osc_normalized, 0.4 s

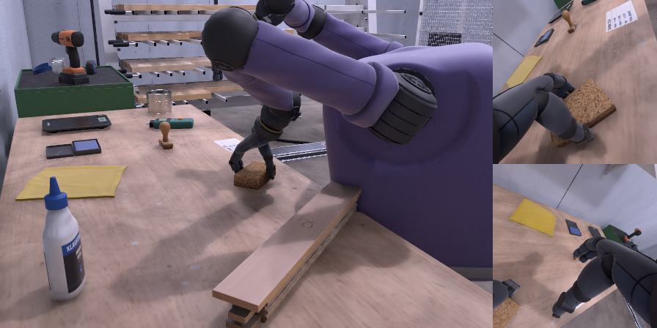R 478 52 234, 0 0 -100, 100 0 0, 83, tips 17 -11 104, 26 92 107, 7 92 107. L 402 123 20, -10 -8 -99, -99 6 10, 62, tips 17 -2 106, 26 -79 107, 7 -79 107. Camera 45 1075 389, 35 -88 -32, -93 -37 0

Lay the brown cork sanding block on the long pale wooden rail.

[0.000, 0.000, 0.000, 0.000, 0.000, 0.000, -1.00, 0.000, 0.000, 0.000, 0.000, 0.000, 0.000, 0.000, 0.000, 0.000, 0.000, 0.002, 0.001, 0.000, 0.000, 0.000, -0.03, 0.005, -0.123, -0.007, 0.000, 0.091, -0.014, 0.000, 0.047, -0.003]
